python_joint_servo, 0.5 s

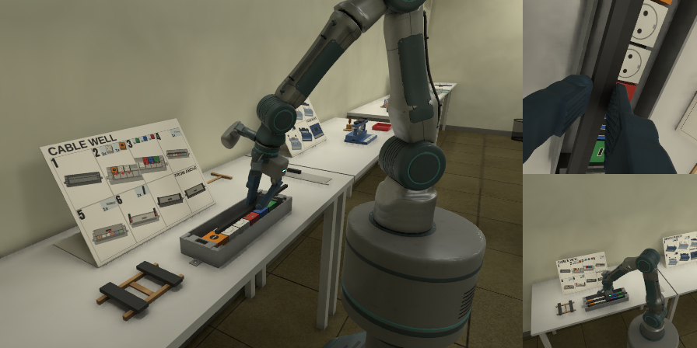R joints -53 7 135 -22 28 147, 312 297 92, 27 7 -96, 93 23 27, 18. Torso joints 26. Base. Camera -299 871 469, 67 -66 -34, -70 -71 0
arm.servo_j([-0.918, 0.122, 2.348, -0.381, 0.481, 2.574])
arm.gripper.move(0.018)
torso.move(0.026)
base.move(0.000, 0.000, 0.000)

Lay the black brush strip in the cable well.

arm.servo_j([-0.920, 0.163, 2.366, -0.431, 0.427, 2.633])
arm.gripper.move(0.009)
